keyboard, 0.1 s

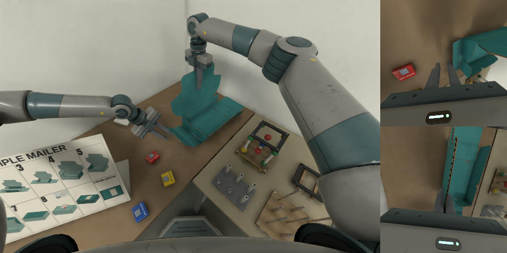R 41 412 615, 4 100 -3, 68 -4 -73, 2. L -111 553 402, 52 84 12, 60 -47 65, 22. Base. Head -2 50. Camera 625, 0 77 64, 100 0 0

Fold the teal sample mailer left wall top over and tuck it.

R> x2 L> d4 r7 w5 i2 q1 j2 z13
